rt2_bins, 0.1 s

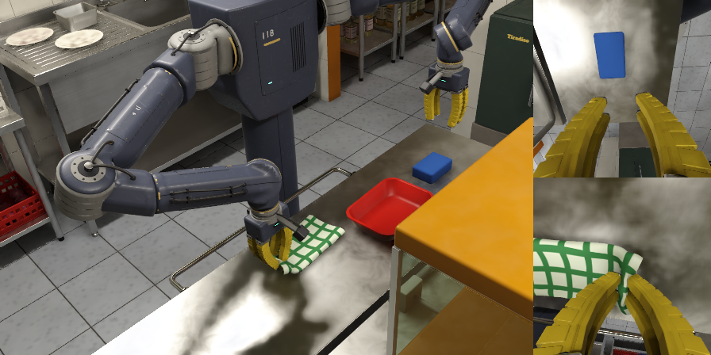R 349 -316 883, 0 6 -100, 3 -100 -6, 4. L 388 299 992, 0 0 -100, -100 -5 0, 43. Camera 1080 -913 1794, -63 52 -58, 68 73 -9

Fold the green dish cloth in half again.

0 127 140 138 119 129 128 251 128 128 128 128 128 128 157
